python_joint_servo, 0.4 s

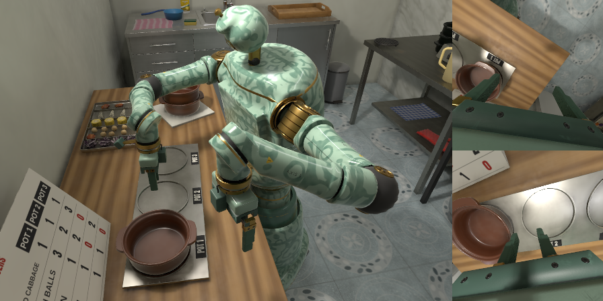R joints 100 -2 -81 78 -134 117 60, 494 83 145, 3 5 -100, -34 -94 -6, 38. L joints 137 81 -101 113 159 -141 88, 400 421 253, 0 0 -100, 0 100 0, 110. Torso joints 243. Base. Camera 613 823 794, -35 -72 -60, -89 45 -1
right.servo_j([1.742, -0.032, -1.416, 1.362, -2.344, 2.035, 1.052])
right.gripper.move(0.038)
left.servo_j([2.388, 1.422, -1.764, 1.971, 2.774, -2.459, 1.538])
left.gripper.move(0.110)
torso.move(0.243)
base.move(0.000, 0.000, 0.000)

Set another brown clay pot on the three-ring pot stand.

right.servo_j([1.723, 0.279, -1.380, 1.714, -2.324, 2.092, 0.991])
left.servo_j([2.383, 1.422, -1.764, 1.972, 2.767, -2.453, 1.534])
torso.move(0.245)
